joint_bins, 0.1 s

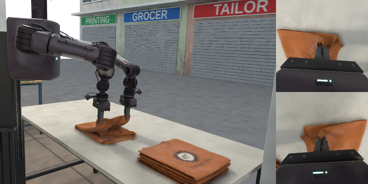R joints 79 0 -106 90 -69 -7 146, 348 91 111, -6 8 -99, -54 84 10, 4. L joints 84 30 -108 80 -75 -2 -7, 504 190 112, -7 9 -99, 54 -83 -11, 4. Torso joints 838. Base. Camera 384 -1268 524, 12 98 -18, 99 -12 5

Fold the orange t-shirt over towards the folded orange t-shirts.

126 134 126 128 134 129 122 0 130 117 118 119 132 134 131 13 128 128 128 128
